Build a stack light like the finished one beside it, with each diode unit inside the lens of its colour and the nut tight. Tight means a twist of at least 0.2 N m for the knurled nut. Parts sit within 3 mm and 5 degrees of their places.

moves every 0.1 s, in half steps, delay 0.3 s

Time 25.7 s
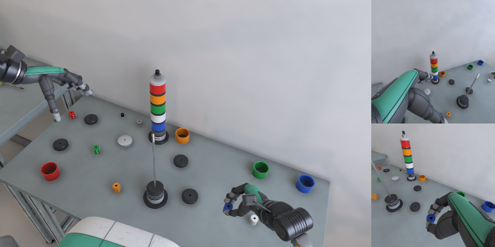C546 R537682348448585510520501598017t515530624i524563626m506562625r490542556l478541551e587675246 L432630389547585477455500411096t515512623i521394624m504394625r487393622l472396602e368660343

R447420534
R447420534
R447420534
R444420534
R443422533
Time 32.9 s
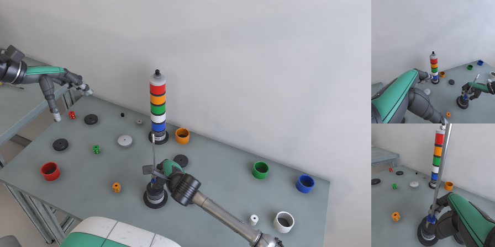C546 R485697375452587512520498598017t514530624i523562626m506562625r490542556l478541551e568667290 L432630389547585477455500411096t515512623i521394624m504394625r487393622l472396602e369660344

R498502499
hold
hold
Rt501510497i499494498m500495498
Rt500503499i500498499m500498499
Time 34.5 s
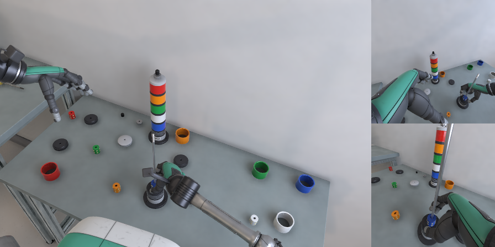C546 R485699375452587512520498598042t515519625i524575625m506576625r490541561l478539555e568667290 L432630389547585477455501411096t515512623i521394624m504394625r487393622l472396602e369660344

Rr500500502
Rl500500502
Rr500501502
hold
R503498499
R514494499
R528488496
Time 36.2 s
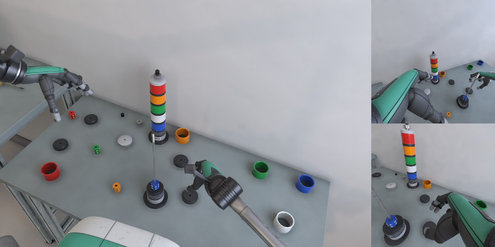C546 R516693374453586519535498594044t515517624i524576625m506576625r490540566l479539559e579668274 L432630389547585477455500411096t515512623i521394624m504394625r487393622l472396602e368660343

R596500511500526500500t500487500i500512500m500512500
R596500511500526500500
R597500509500526500500e508500479
R597500509501528503500t500499500
R597500509502528501500
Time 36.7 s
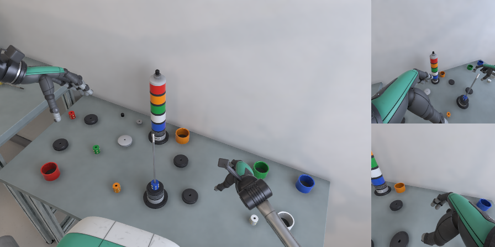C546 R541693377459586530556498583072t515504625i524590625m506590625r490540566l479539559e583670266 L432630389547585477455500411096t515512623i521394624m504394625r487393622l472396602e368659343

R597498509500526500500
R597500509500526500500
R599500510500528500500
R598502512500528500500e499496502
R596502511502526501500
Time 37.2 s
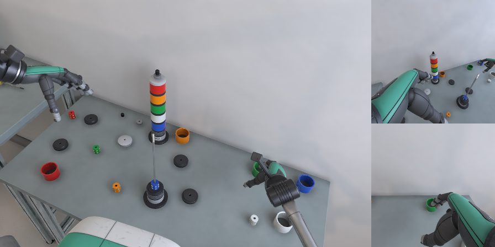C546 R568693379466585539574499567075t515502625i524591625m506592625r490540566l479539559e584671261 L432629389547585477455501411096t515512623i521394624m504394625r487393622l472396602e369660344

R596498511502526501500
R597496509500528500500
R594500510500528500500
R588508513500526500500
R572520515500518500500
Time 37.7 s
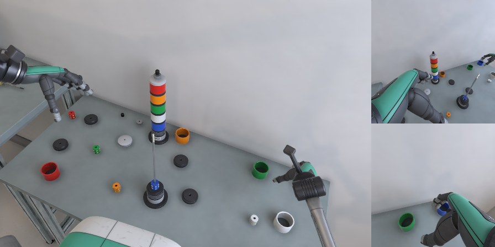C546 R594693382475585547588500547075t515502625i524591625m506592625r490540566l479539559e584671263 L432630389547585477455501411096t515512623i521394624m504394625r487393622l472396602e369660344

R555532517501510498500
R539538516501506498500
R527538514
R516530512
R511522509
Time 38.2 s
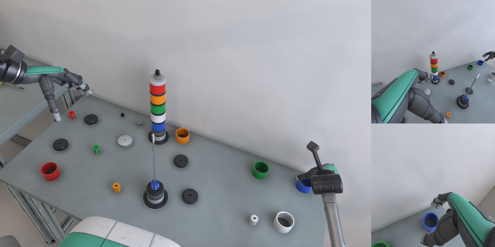C546 R614698385483585550595501532075t515502625i524591625m506592625r490540566l479539559e582672269 L432630389547585477455501411096t515512623i521394624m504394625r487393622l472396602e369660344

R504510505
hold
hold
R500506500
R500512500
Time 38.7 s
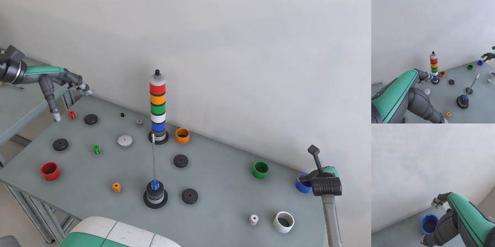C546 R617704387483585550595500531075t515502625i524591625m506592625r490540566l479539559e581675273 L432630389547585477455501411096t515512623i521394624m504394625r487393622l472396602e369660344

R498518499
R498522499
R498526499
R498526499
R498524499
R498520499
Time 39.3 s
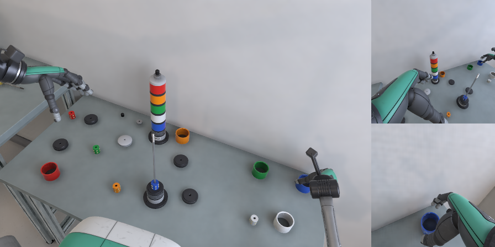C546 R617708387483585550595500531075t515502625i524591625m506592625r490540566l479539559e581676272 L432630389547585477455500411096t515512623i521394624m504394625r487393622l472396602e369660344

R498514499
R500510500e498496499
hold
hold
R498500499
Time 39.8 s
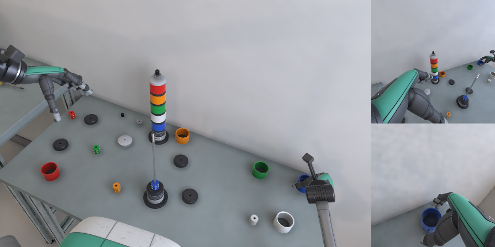C546 R617714387483585550595500531075t515502625i524591625m506592625r490540566l479539559e582678272 L432630389547585477455500411096t515512623i521394624m504394625r487393622l472396602e369660344

hold
Rt500502500i500497500m500497500
Rt500504500i500495500m500495500
Ri500495500m500495500
Rt500504500i500495500m500495500
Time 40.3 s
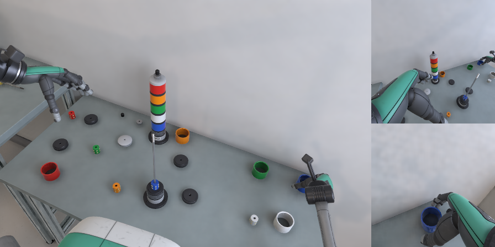C546 R617715387483585550595500531075t515502625i524591625m506592625r490540566l479539559e581678272 L432630389547585477455500411096t515512623i521394624m504394625r487393622l472396602e369660344

Rt500504500i500495500m500495500
Rt500504500i500495500m500495500
Rt500504500i500495500m500495500
Rt500504500i500495500m500495500
Rt500504500i500495500m500495500
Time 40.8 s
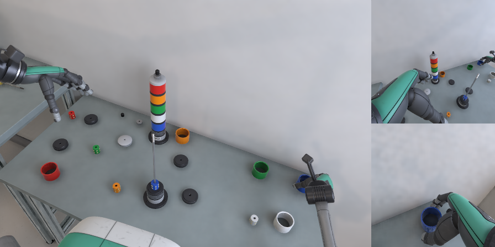C546 R617715387483585550595500531062t515507625i524584625m506584625r490540566l479539559e581678272 L432630389547585477455500411096t515512623i521394624m504394625r487393622l472396602e369660344

Rt500504500i500495500m500495500
Rt500502500i499499500m500499500
Rt501508500i499498500m500498500r500500498l500500499
Rt501514499i499495500m500496499r500500497l501500497
Rt501516498i500494499m500494498r500500497
Rt500516498i499491499m500492498r500500497l501501497
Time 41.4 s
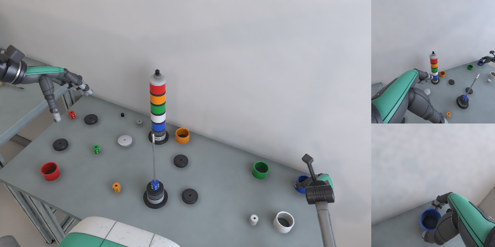C546 R617715387483585550595500531052t515510625i524577625m506578625r490540566l479539559e581678272 L432630389547585477455501411096t515512623i521394624m504394625r487393622l472396602e369660344

R500496500m500491498r500500497
R501484498r500500497l500500498
R499466497r500500497l500500498
R499448497
R497436498500498500500r500501497l500501498
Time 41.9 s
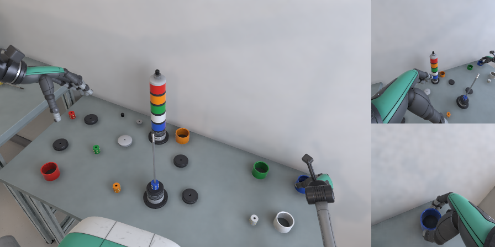C546 R617715387483585550595500531050t515512625i524577626m506578625r490540562l479540555e581678272 L432630389547585477455500411096t515512623i521394624m504394625r487393622l472396602e369660344

R488426497500496500500
R477422496500492500500
R460422492500482500500i500492499m500492499r500501498l500501499
R446428489500476500500
R438434484500472500500
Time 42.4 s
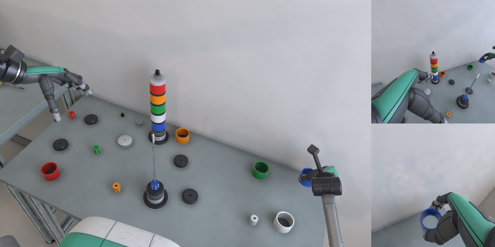C546 R616701387483585550595500532050t515512625i524577626m506577625r490541558l479541552e581673272 L432630389547585477455500411096t515512623i521394624m504394625r487393622l472396602e369660344

R433436483499472502500r499502499
R430442484499474502500
R428444487500476500500
R426448488500478500500
R423448489500480500500
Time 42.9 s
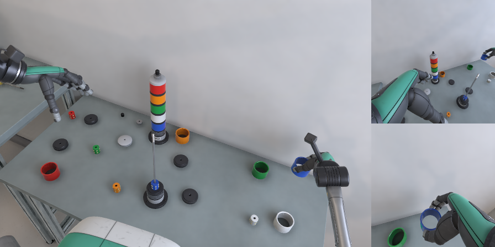C546 R602683384473585546586500551050t515512625i524577626m506577626r490542556l478541551e582668268 L432630389547585477455500411096t515512623i521394624m504394625r487393622l472396602e369660344

R421452488499480502500
R418454488499480502500e493478500
R417454490500480500500
R415452491500480500500
R420456489499480502500
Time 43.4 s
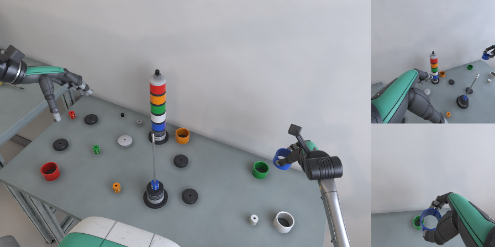C546 R581669381465585540575500566050t515512625i524577626m507577626r489543556l478542551e581664267 L432630389547585477455500411096t515512623i521394624m504394625r487393622l472396602e369660344

R422452490499480502500
R422452490500480500500
R420452489500480500500
R418454488502480501500
R418454488500482500500
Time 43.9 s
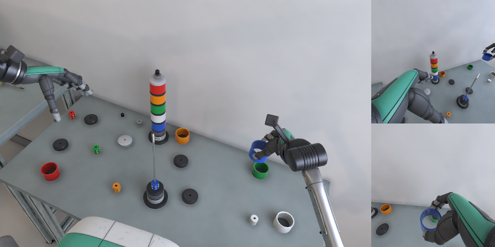C546 R562659379458585533563501578050t515512625i524577626m506577626r489543556l478542551e578658270 L432630389547585477455500411096t515512623i521394624m504394625r487393622l472396602e368659343

R416452489500482500500
R415452491499480502500e471468522
R418454488500480500500 Le502502504
R421454488502480501500
R421454488502480501500t502516498m499492498
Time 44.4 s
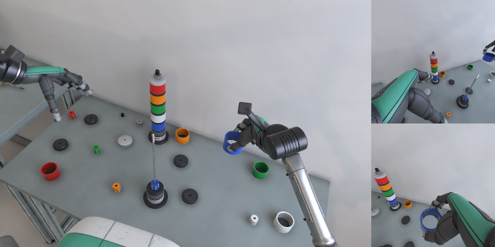C546 R538645376453585525547500588050t515512625i524577626m506577626r489543556l478542551e573652275 L432630389547585477455500411096t515512623i521394624m504394625r487393622l472396602e368659343

R421450488500480500500
R419452491500480500500
R417458495500482500500
R414466500500486500500
R412474503
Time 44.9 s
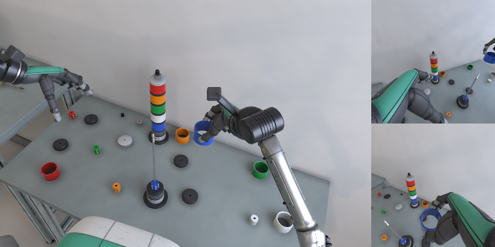C546 R516633374449585516530500595050t515512625i524577626m506577625r489543556l478542551e564645282 L432630389547585477455500411096t515512623i521394624m504394625r487393622l472396602e368660344

R413484509501496503500
R419496510
R442526507
R467556504t500515498m500492498e513514501
R488580504500502500500 Le500500500
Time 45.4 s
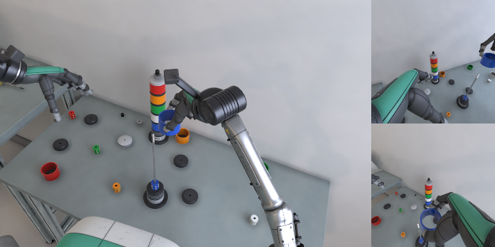C546 R496625374448585510520500598050t516512625i524577626m506577625r489543556l478542551e550638289 L432630389547585477455500411096t515512623i521394624m504394625r487393622l472396602e368660344

R497590505
R498590499
R500596496
R502594497
R503594499
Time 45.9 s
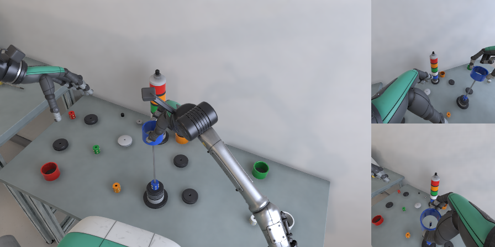C546 R485640376448584511520500598050t515512624i524577626m506577625r489543556l478542551e553642290 L432629389547585477455501411096t515512623i521394624m504394625r487393622l472396602e369660344

R502592501
R500592500
R501592498
R504586498
R503554499
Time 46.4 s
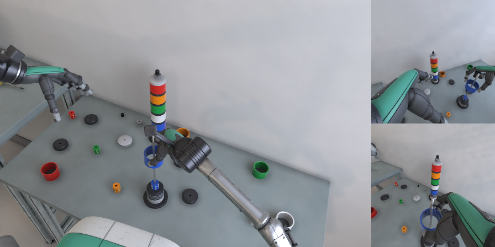C546 R485663376448584511520500598050t515512624i524577626m506577625r489543556l478542551e563653289 L432630389547585477455500411096t515512623i521394624m504394625r487393622l472396602e368660344

R501520498
hold
hold
R501526503
R501554503t499516498
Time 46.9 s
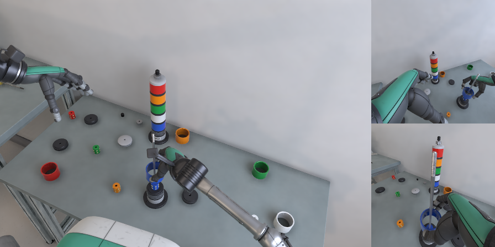C546 R486682376447584511520500598050t515512624i524577626m506577625r489543556l478542551e567660288 L432630389547585477455500411096t515512623i521394624m504394625r487393622l472396602e368660344

R502562501
R501552498
R499536497
R498526496
R498512499
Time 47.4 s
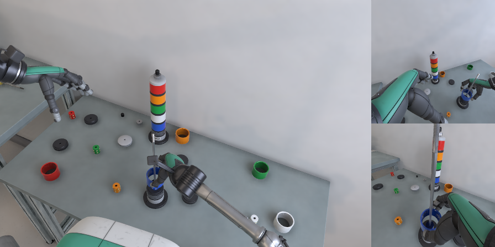C546 R486691376448585510520501598050t514512624i524577626m506577625r489543556l478542551e568664289 L432630389547585477455500411096t515512623i521394624m504394625r487393622l472396602e368660344

hold
hold
hold
R500500500t502515499i498492499m501492498
R500502500
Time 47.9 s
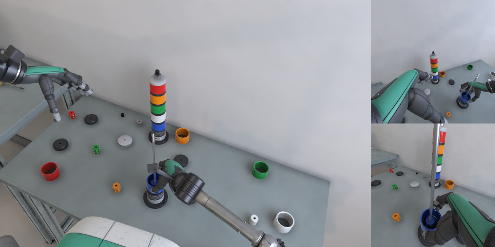C546 R485697376448584510520501598050t514512624i524577626m506577625r489543556l478542551e569666289 L432630389547585477455501411096t515512623i521394624m504394625r487393622l472396602e368660344

R498504499
R498504499
R500504500
R501506498
R500506500
R498504499
hold
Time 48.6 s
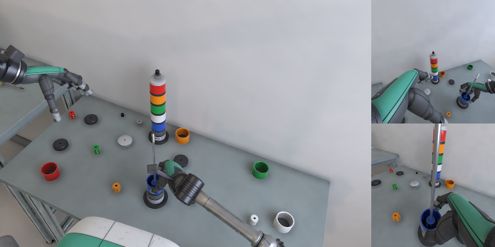C546 R485698376447584510520501598050t515512625i523576626m507577625r489543556l478542551e569667289 L432630389547585477455500411096t515512623i521394624m504394625r487393622l472396602e368660344

R498504499
Rt500516498
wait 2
Rt500508499i500496499m500496499
Rt500500501i500499500m500499500
Rt500499500i500501500m500501500
Rt500499500i500502500m500502500
Rt500499500i500503500m500503500
Rt500498500i500503500m500503500
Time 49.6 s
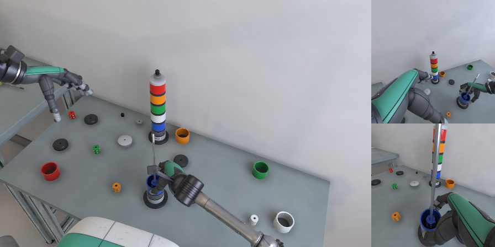C546 R485699376447584511520500598052t515510625i524577626m507577625r489543556l478542551e569667289 L432630389547585477455500411096t515512623i521394624m504394625r487393622l472396602e368660344

Rt500493500i500510500m500509500r500498504l500499502
Rt500489499i500514500m500514500r500499503l501498505
Rt500492499r500498507l500499504
Rt500497500r500500504
Rr500500503l500500502
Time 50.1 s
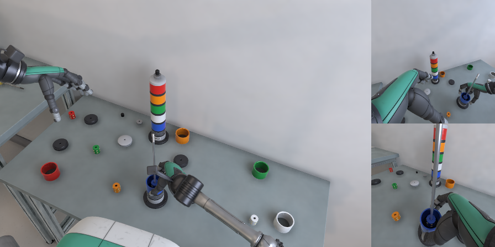C546 R485699376448584510520501598065t515505625i524585626m507585625r490542558l478541553e569667289 L432630389547585477455501411096t515512623i521394624m504394625r487393622l472396602e368660344

Rr500500502
Rr500500502
Rl500500502
Rr500500502
Rl501500501
Rr500499501l501500501
R507498497
R516496496l500499501
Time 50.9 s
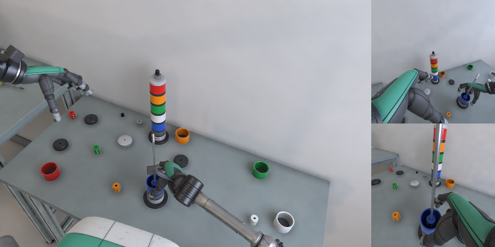C546 R485699376448584510520501598079t515500625i524593626m507594625r490541565l478540559e569667289 L432630389547585477455500411096t515512623i521394624m504394625r487393622l472396602e368660344

R526494495
R536490494e519496476
R547490491
R555494493
R560502497
